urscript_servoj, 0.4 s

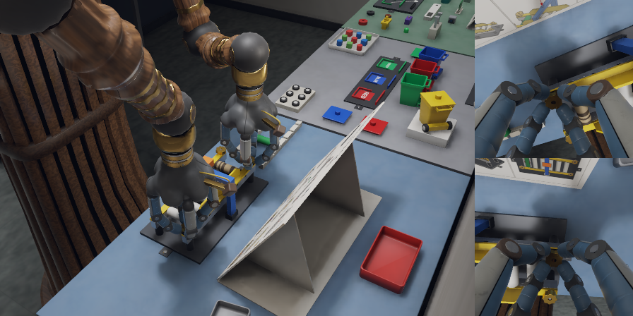R joints 23 98 -145 125 58 -42 -118, 438 -144 84, 0 0 -100, -64 -77 0, 21, tips 0 -20 179, 20 1 180, 0 20 179, -20 0 179. L joints 87 17 -118 124 17 -115 152, 436 112 84, 0 -1 -100, 39 -92 1, 22, tips 0 21 179, 21 -1 179, 1 -21 179, -20 -2 179. Torso joints 483. Base. Camera 917 -655 827, -43 64 -63, 84 54 -3
servoj([0.4069, 1.7114, -2.5326, 2.1877, 1.0058, -0.7361, -2.0541]) # right
rq_move(228) # right
set_thumb([0.000, -0.020, 0.179]) # right
set_index([0.020, 0.001, 0.180]) # right
set_middle([0.000, 0.020, 0.179]) # right
set_ring([-0.020, 0.000, 0.179]) # right
servoj([1.5117, 0.3040, -2.0528, 2.1714, 0.3050, -2.0012, 2.6601]) # left
rq_move(226) # left
set_thumb([0.000, 0.021, 0.179]) # left
set_index([0.021, -0.001, 0.179]) # left
set_middle([0.001, -0.021, 0.179]) # left
set_ring([-0.020, -0.002, 0.179]) # left
set_torso([0.483])
set_base([0.000, 0.000, 0.0000])

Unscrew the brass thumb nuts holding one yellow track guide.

servoj([0.5500, 1.5963, -2.4112, 2.1838, 1.0219, -0.8997, -1.5466]) # right
rq_move(217) # right
set_thumb([0.000, -0.027, 0.179]) # right
set_index([0.026, 0.000, 0.179]) # right
set_middle([0.000, 0.026, 0.179]) # right
set_ring([-0.026, 0.000, 0.179]) # right
servoj([1.3105, 0.4581, -1.9782, 2.1694, 0.4485, -1.9383, 2.1950]) # left
rq_move(216) # left
set_thumb([0.000, 0.026, 0.178]) # left
set_index([0.027, -0.001, 0.178]) # left
set_middle([0.000, -0.027, 0.178]) # left
set_ring([-0.026, -0.001, 0.178]) # left
set_base([0.000, 0.000, -0.0002])
